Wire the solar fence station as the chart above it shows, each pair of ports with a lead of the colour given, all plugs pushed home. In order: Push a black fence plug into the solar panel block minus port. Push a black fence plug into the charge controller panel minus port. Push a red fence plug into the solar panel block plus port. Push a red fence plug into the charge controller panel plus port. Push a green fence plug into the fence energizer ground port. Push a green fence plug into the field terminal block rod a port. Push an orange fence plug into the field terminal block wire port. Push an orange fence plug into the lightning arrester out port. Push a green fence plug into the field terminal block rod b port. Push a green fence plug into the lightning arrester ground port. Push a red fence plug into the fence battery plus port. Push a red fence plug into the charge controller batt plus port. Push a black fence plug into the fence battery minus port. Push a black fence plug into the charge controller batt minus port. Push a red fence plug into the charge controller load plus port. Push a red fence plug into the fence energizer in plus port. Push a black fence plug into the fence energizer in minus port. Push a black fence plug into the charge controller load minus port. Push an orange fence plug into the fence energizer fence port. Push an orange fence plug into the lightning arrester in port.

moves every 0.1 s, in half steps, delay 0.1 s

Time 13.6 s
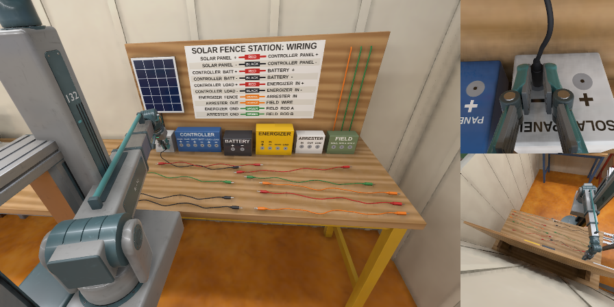C533 R403650511505592538401500512011e403598464

hold
R500500494499500502516
hold
hold
hold
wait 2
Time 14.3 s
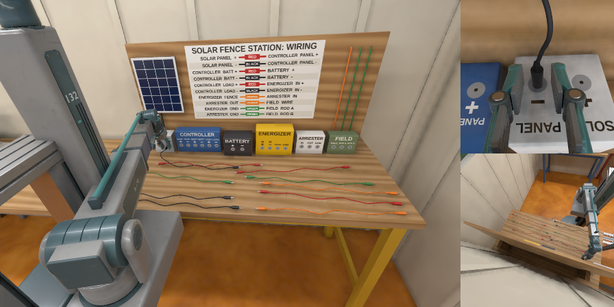C533 R403650510504592538401500512028e403598464

R501486493500504500500
R502458478500512500500
R518442463500524500500
R544442451500536500500
R573458447500544500500
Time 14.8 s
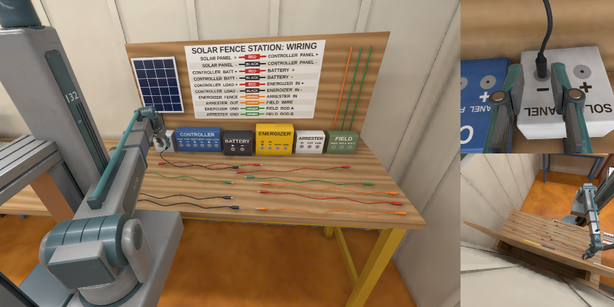C533 R405644506507593537402499520028e403594461

R599478450500548500500
R614492452498550499500
R618502456498550499500
R618504456498550499500
R620502457500552500500
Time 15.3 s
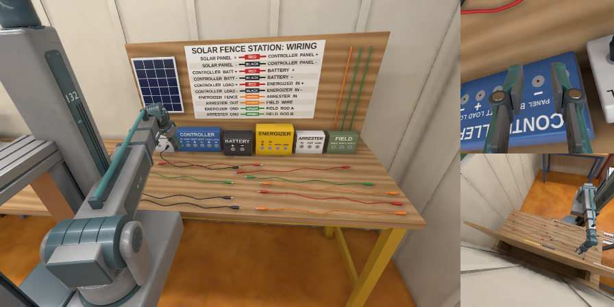C533 R425640496519593532414500551028e414589454

R621500455500552500500
R623500457501552498500
R620502457500550497500
R618502456498550499500
R618504456498550499500
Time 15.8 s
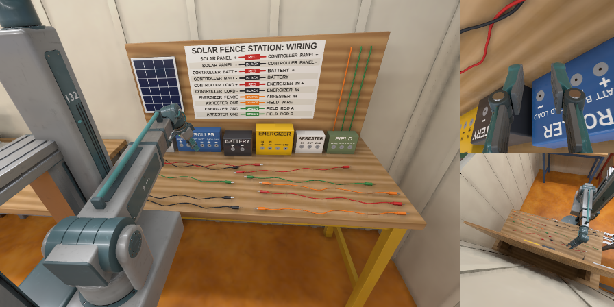C533 R449640487529593524437499578028e429590450

R618504456500552500500
R618504456500552500500
R620502457500552500500
R617506457498550499500
R617514457498550499500
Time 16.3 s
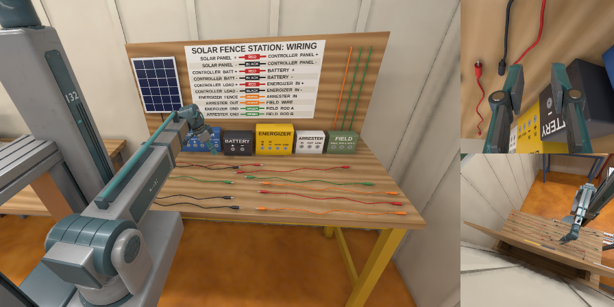C533 R473641478535593512469499595028e446590448

R603528461500546497500
R581542469500540497500
R554542480500528500500
R530528489500516500500
R512514495500508500500
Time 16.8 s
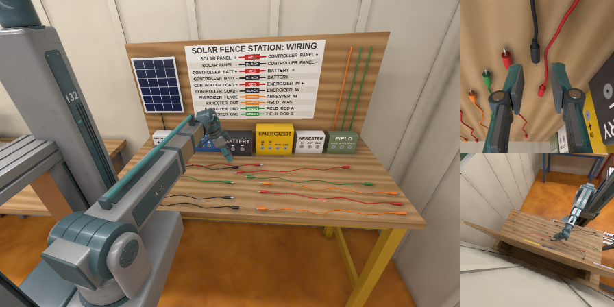C533 R491647472537593502497500600028e461595448

hold
hold
hold
R513520500500498500492
R524538499500496500500
R527550499500494500500
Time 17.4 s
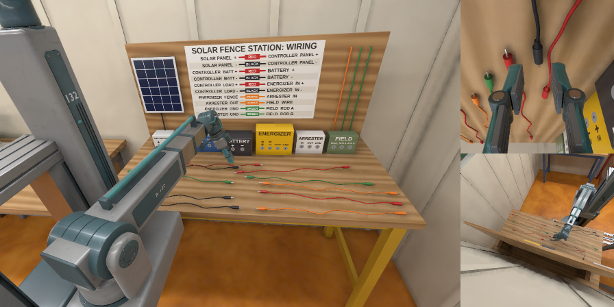C533 R492649471538593501499500600028e463597448

R523548501
R513542500
R507532501
R503522500
hold
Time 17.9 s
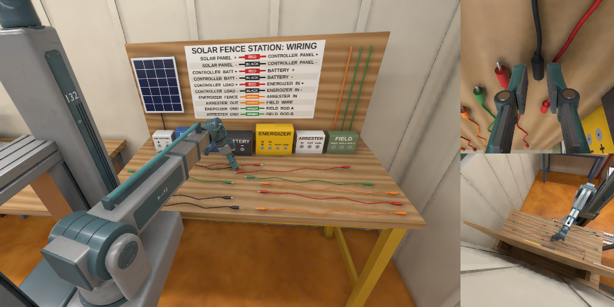C533 R496658471538593502496500600020e466605448

hold
R500500500500500500480
hold
hold
hold
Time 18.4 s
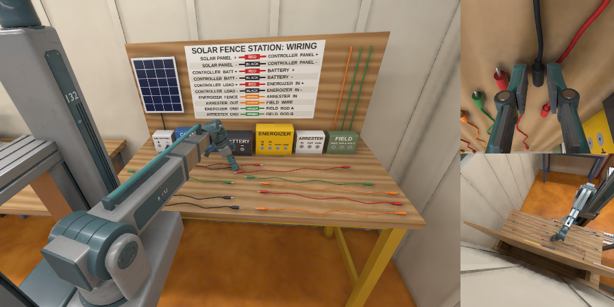C533 R496659471538593502496500600018e466606447

hold
hold
hold
hold
hold
